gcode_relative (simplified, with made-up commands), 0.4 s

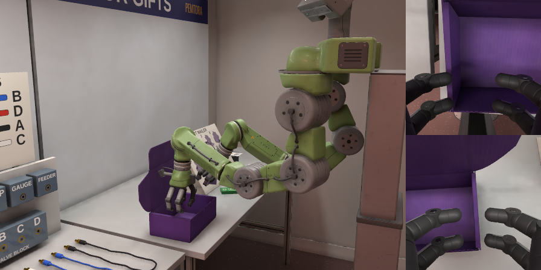R 525 -128 147, 53 1 -85, 1 -100 0, 26, tips 19 -21 130, 18 21 130, -18 21 130, -18 -21 130. L 521 71 103, 4 1 -100, 5 -100 -1, 50, tips 19 33 132, 18 -33 132, -18 -33 132, -18 33 132. Base. Camera -128 1230 635, 43 -88 -20, -90 -44 0

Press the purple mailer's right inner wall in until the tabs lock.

T1 G91 G1 X-0.6 Y0.3 Z0.3 A0.0 B0.0 C0.0 S25.3
T2 G91 G1 X-1.0 Y-0.8 Z-1.2 A-0.5 B0.8 C0.0 S49.9
